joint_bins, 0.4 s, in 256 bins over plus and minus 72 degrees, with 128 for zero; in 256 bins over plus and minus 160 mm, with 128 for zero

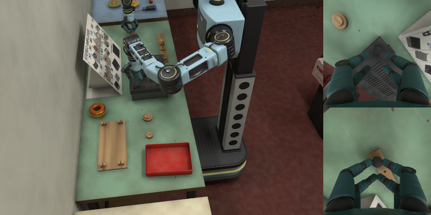R joints 78 71 -96 79 90 -72 -145, 475 -476 868, 0 0 -100, -89 45 0, 19, tips 19 -17 131, 19 18 131, -19 7 127, -19 -7 127. L joints 79 33 -84 102 81 -92 -155, 454 92 947, 0 0 -100, 74 -67 0, 31, tips 18 24 131, 19 -23 131, -19 -23 131, -19 24 131. Torso joints 721. Base. Camera 413 1321 2030, -4 -68 -73, -99 10 -4

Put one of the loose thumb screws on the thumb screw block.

126 127 128 127 128 130 128 9 128 128 128 128 128 128 128 128 128 128 128 128 128 128 128 128 128 128 128 70 128 128 128 128 128 128 128 128 128 128 128 128 128 128 128 128
